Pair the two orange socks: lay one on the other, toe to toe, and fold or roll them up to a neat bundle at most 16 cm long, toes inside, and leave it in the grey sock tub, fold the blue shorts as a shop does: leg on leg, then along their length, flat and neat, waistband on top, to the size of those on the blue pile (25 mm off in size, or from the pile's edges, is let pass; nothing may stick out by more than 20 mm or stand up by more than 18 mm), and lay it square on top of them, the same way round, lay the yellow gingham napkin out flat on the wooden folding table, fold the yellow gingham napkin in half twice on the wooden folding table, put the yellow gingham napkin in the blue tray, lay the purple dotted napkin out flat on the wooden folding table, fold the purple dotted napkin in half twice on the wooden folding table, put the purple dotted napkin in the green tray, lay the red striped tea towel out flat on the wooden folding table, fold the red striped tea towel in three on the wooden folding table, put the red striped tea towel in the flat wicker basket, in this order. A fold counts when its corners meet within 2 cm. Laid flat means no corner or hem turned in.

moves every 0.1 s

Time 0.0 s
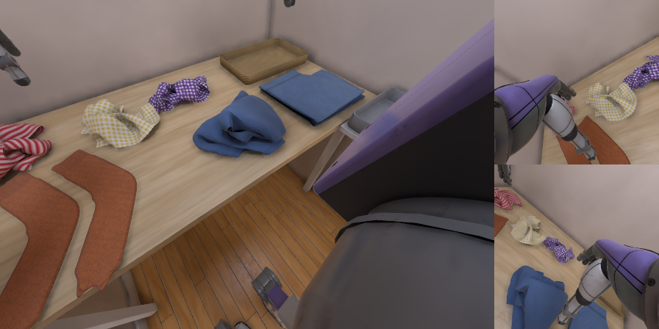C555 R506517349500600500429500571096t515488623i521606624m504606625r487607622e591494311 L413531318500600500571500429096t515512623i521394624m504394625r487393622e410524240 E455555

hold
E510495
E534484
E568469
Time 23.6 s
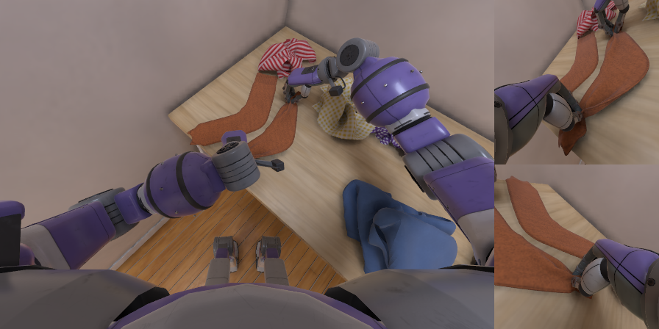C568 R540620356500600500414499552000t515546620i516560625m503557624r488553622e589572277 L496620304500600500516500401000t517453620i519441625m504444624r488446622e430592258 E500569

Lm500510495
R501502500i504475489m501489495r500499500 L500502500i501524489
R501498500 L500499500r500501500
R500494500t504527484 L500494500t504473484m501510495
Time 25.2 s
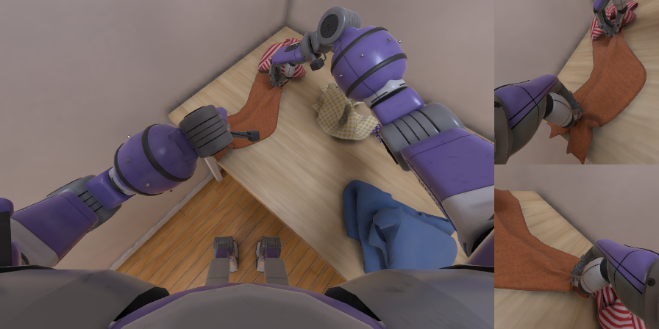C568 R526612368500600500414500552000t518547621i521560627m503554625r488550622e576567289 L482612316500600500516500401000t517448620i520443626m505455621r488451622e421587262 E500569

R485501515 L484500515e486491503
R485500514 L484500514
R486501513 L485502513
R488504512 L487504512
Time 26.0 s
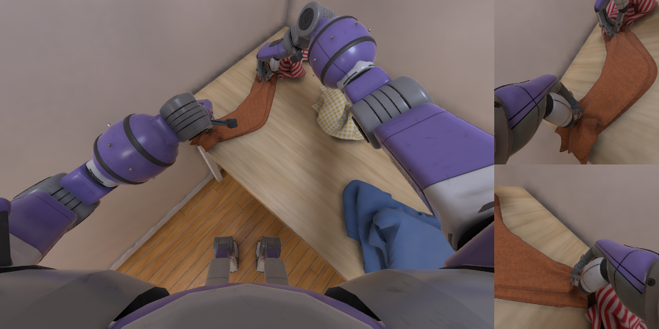C568 R517615377500600499414500551000t518547621i521561627m503554625r488550622e561562297 L472615325500600500516500401000t517448620i520443626m505455621r488451622e413582261 E500569

R496507505 L495508503
R497505503 L497506502
L498502501
hold
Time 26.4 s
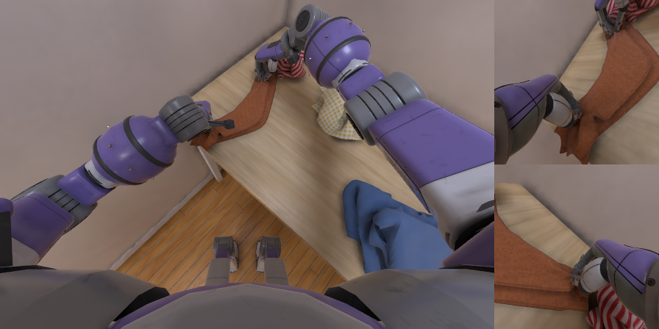C568 R516617378500600500414500552000t518547621i521561627m503554625r488550622e558561299 L471617326500600500516500401000t517448620i520443626m505455621r488451622e412582260 E500569

R500501500 L500500500
hold
hold
L499500502500499500500
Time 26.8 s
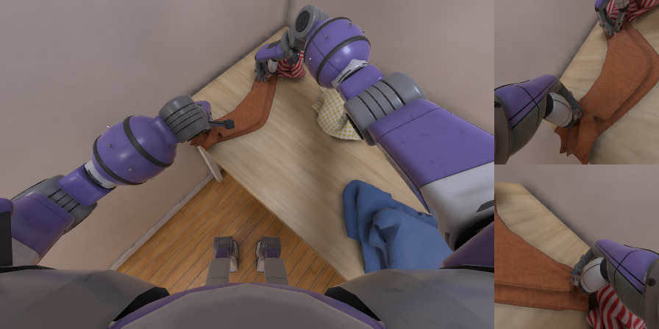C568 R516617378500600500414500552000t518547621i521561627m503554625r488550622e558561298 L471617326500600500516500401000t517448620i520443626m505455621r488451622e412582260 E500569

L498500504500498500500
R501502499 L496499506500496500500
R501502498 L494499507500495500500
R501502498 L494499507500495500500
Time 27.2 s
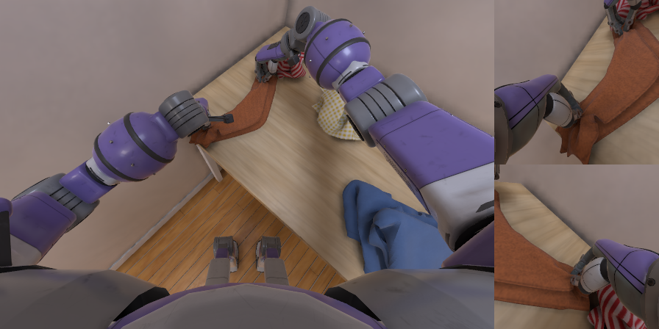C568 R516618378500600500414500552000t518547621i521561627m503554625r488550622e559561298 L469617328500600500522500402000t517448620i520443626m505455621r488451622e413582261 E500569

R501502499 L494500507500496500500
R501503499 L495502507500497500500
R500503499 L497503506500498500500
R500503499 L498503503
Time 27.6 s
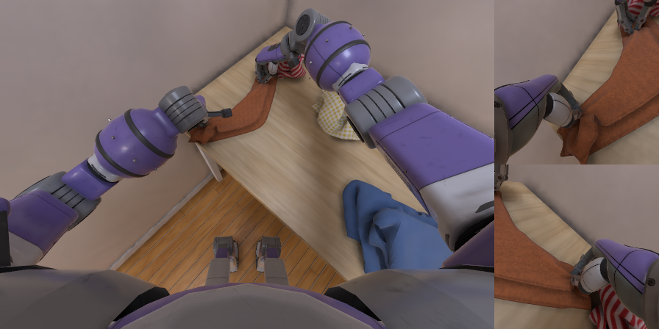C568 R516619377500600500414500552000t518548621i521561627m503554625r488550622e559562298 L467618331500600499526499403000t517448620i520443626m505455621r488451622e413582262 E500569

L498503502501499500500
R500502500
L500501500
hold
hold
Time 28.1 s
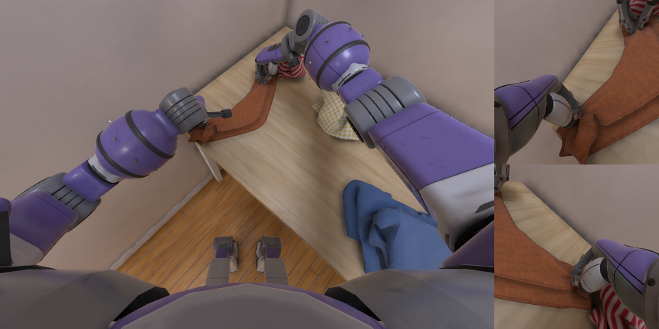C568 R516619378500600500414500552000t518548621i521561627m503554625r488550622e559562298 L467619331500600500526500404000t517448620i520443626m505455621r488451622e413582262 E500569

Rt502528483
Rt500516491i499481492m501497497r499506501
Rt498491501i500501498m501511500r499514501
Rt497472503i500514499m501521501r500524500
Rt497468503i501516499m501520501r501517499
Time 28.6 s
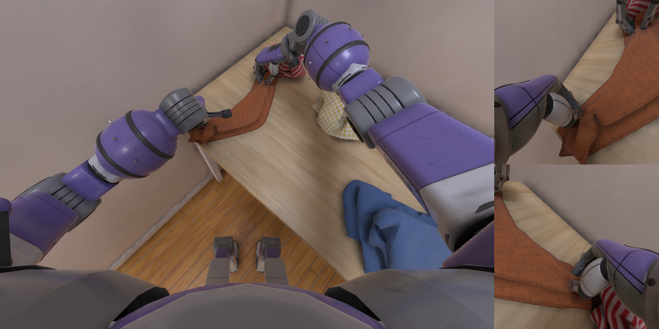C568 R516619377500600500414500552022t516532623i521568625m504570625r487569622e559562298 L467619331500600500526500404000t517448620i520443626m505455621r488451622e413582262 E500569

Rt498471502i500514500
Rt499480500i500505500m500504500r500505499
Rt499487499r500504500
Ri500499500
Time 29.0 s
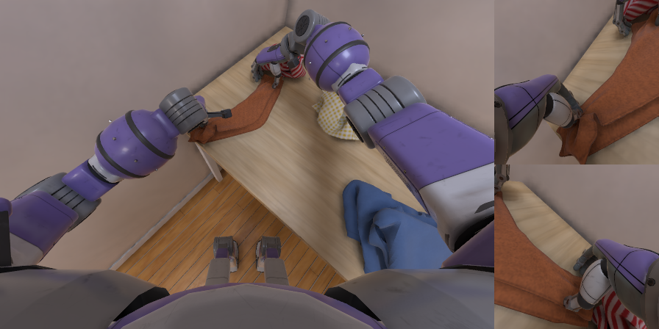C568 R516619377500600500414500552053t515508623i521577625m504577625r488576622e559562298 L467619331500600500526500404000t517448620i520443626m505455621r488451622e413582262 E500569

Rt500498500
Rt500502501
Rt500504501
Rt500505501
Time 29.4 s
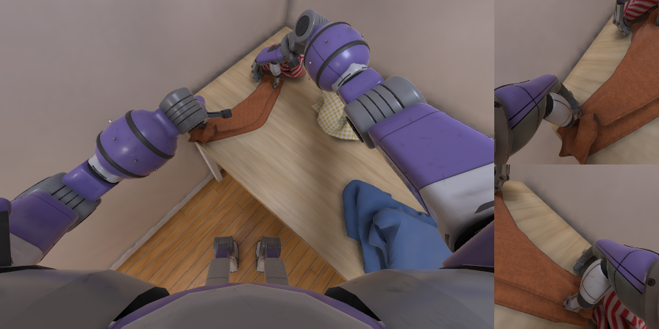C568 R516619377500600500414500552052t515509624i521576625m504577625r488577622e559562298 L467618331500600500526500404000t517448620i520443626m505455621r488451622e413582262 E500569

Rt500506501
Rt500506500
Rt500506500
Rt500505500
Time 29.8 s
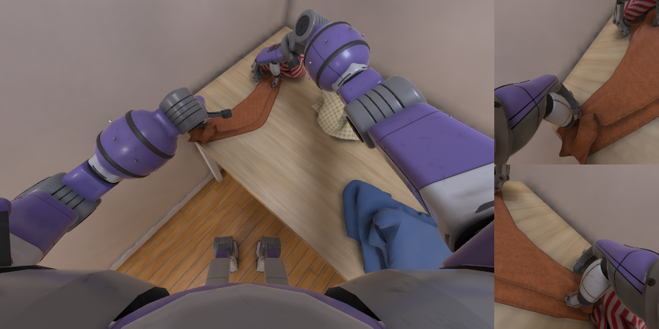C568 R516619377500600500414500552046t515516624i521576625m504577625r488577622e559562298 L467619331500600500526500404000t517448620i520443626m505455621r488451622e413582262 E500569

Rt500504500
Rt500503500 Lt503478486i500523489m500501499r500499500
Rt500503500 Lt501492495i500512494m500492502r499491501
Lt499517503i501493499m499478504r499481501
Lt498530505i501483500m500474505r500478500
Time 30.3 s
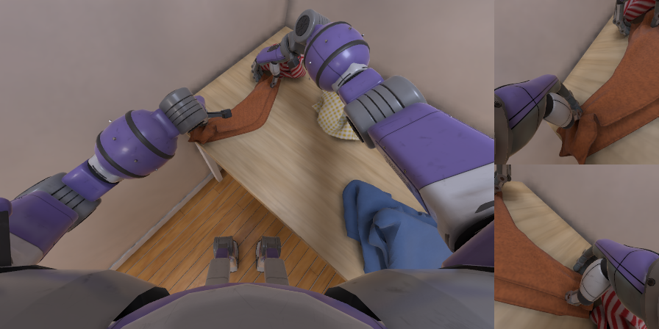C568 R516619377500600500414500552043t515518625i521576625m504577625r488577622e559562298 L467619331500600500526500404000t517450619i520443624m504446622r487442623e413582262 E500569

Lt498533505i501482501m500481503
Rt500501500 Lt499519502m500490501r501491499
Li500497500
Rt500500499
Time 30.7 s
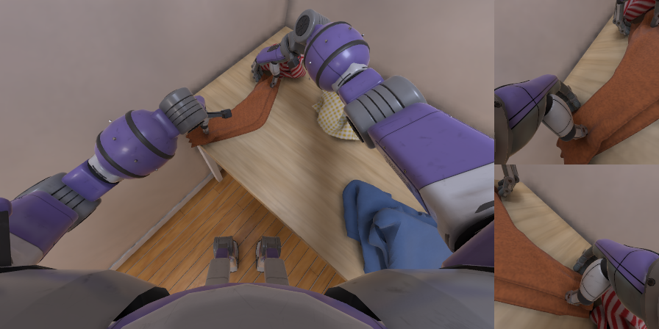C568 R516619377500600500414500552043t515519625i521576625m504577625r488577622e559562298 L467619331500600500526500404040t515480624i521426625m504426626r488425622e413582262 E500569

hold
hold
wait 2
R500496500t500500501 L500496500
R500491500t500499501 L500492500
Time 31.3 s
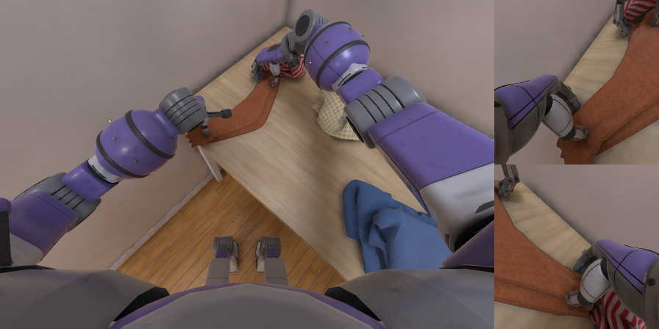C568 R516619377500600500414500552043t515518624i521576625m504577625r488577622e559562298 L467618331500600500526500404040t515481624i521426625m504426626r488425622e413582262 E500569

R500486500 L500487500
R501482499 L500483500e498494508
R504479494500501500500 L499482499499501500500
R508479487500503500500 L499483498
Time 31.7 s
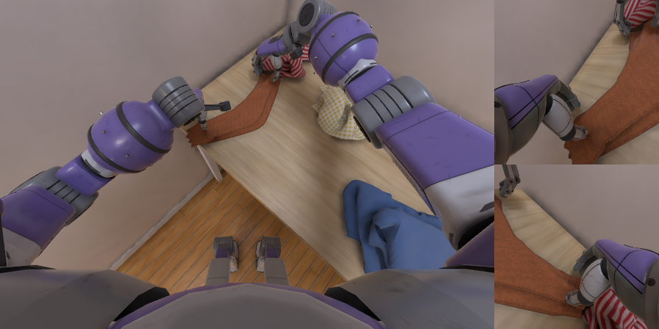C568 R517611376500600500415500552044t515517625i521576625m504577625r488577622e563562297 L467611331500600500526500403040t515481624i521426625m504426626r488425622e412580264 E500569

R514481478500506500500 L499484495500502500500
R518481472499508500500e539510480 L498485494500503500500
R519480469499508500500e539507478 L497485493500503500500
R519480469499508500500e535504478 L497485494500503500500
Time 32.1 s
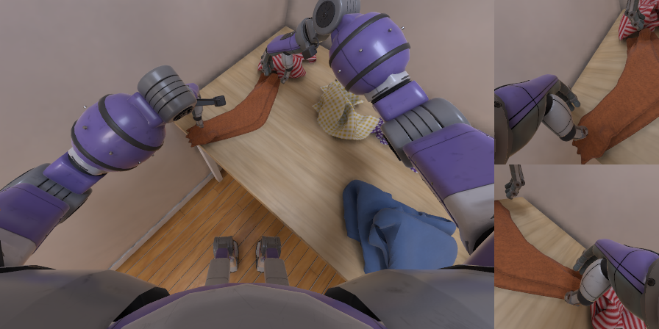C568 R524603366501600500420500561044t515517625i521576625m504577625r488577622e579566289 L466605329500600500522500403040t515481624i521426625m504426626r488425622e410578265 E500569

R519480469499508501500 L497486494500503500500
R518481471499508501500 L498487494500503500500
R515484476499506500500 L499488494
R511489484499504500500 L498492496499501500500
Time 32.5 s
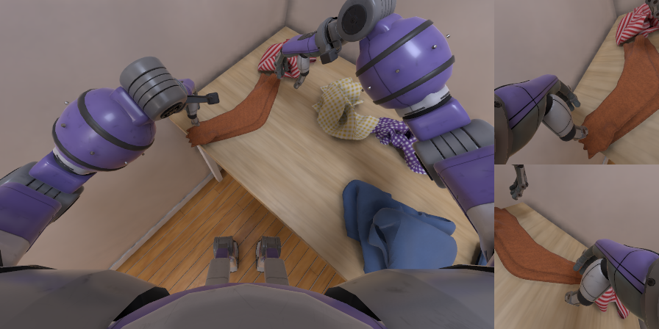C568 R531595353500600500428500569044t515517625i521576625m504577625r488577622e591567280 L465599326500600500519500402040t515481624i521426625m504426626r488425622e408577265 E500569

R506494492 L498496499
R501498498500501500500
R500500500 L500500500
hold
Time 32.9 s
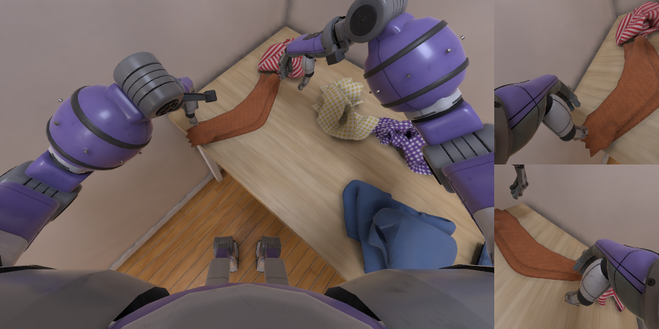C568 R533593351500600500429500571044t515517625i521576625m504577625r488577622e593567279 L464598326500600499518499402040t515481624i521426625m504426626r488425622e408576265 E500569

L501501500t500502500i500498500m500498500r500498500
R503499499 L501504500500498501500t500507500i500492500m500492500r500493500
R508498498 L501509500500496500500t500513500i500487500m500487500r500488500
R513498497500501500500 L501514500500493500500t500516500i500484500m500484500r500484500
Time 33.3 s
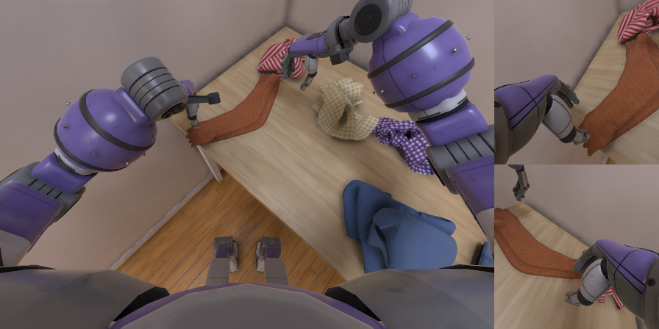C568 R535593351500600500429500571044t515517625i521576625m504577625r488577622e594566278 L465601326500600499522499402061t515491625i521415626m504415626r488415622e409577265 E500569

R516497496 L502519501500491500500t500517500i500484500m500484500r500484500
R517497496500501500500 L502520501501490500500t500516499i500488500m500485499r500485500
R518497496500502500500 L502520501501490500500r500490500
R517496496 L502519500500491500500i500495500m500495500
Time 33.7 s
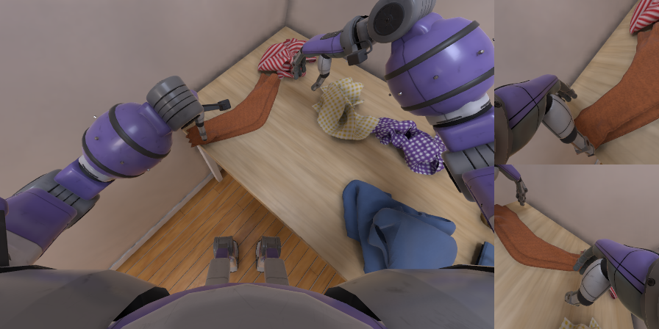C568 R542591349500600500431500573044t515517625i521576625m504577625r488577622e599565274 L466609326500600500536500407095t515509624i521400626m504398625r488397622e413581263 E500569

R517496496499501500500 L502518500500492500500
R515497496499501500500 L501516500500495500500e505504499
R514497495500502500500 L501513500500497500500e502502499
R513497495 L500511500
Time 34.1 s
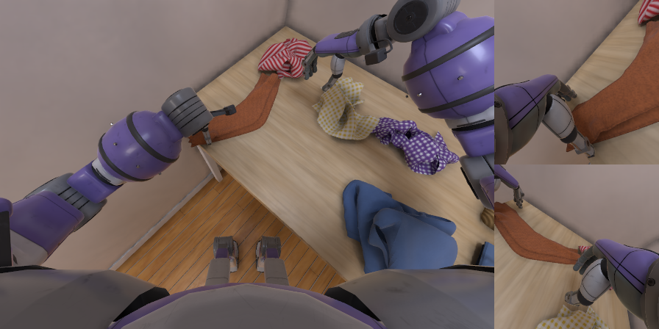C568 R549590347500600500433500574044t515517625i521576625m504577625r488577622e603563271 L466615326500600500543500410096t515509624i521399626m504397626r488397622e415584262 E500569

R513496495500501500500 L500510500
R513497495500501500500 L500510500
R512497496500501500500 L500509500
R509498496499501500500 L500508500
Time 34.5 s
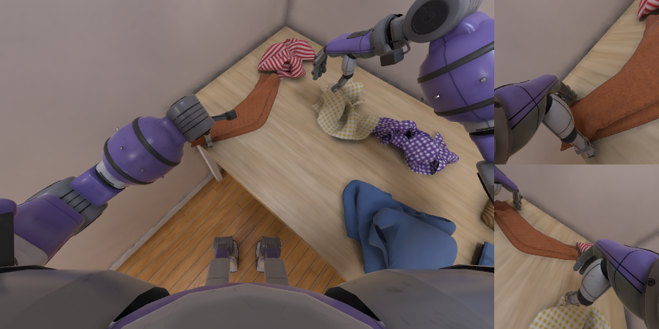C568 R554588345500600500434500575044t515517625i521576625m504577625r488577622e607561267 L466619326500600500543500410096t515509624i521399626m504397626r488397622e415584260 E500569

R507498497 L500506500
R504499499500501500500 L500504500
hold
hold
Lt500494501i500499500m500503500r500501500
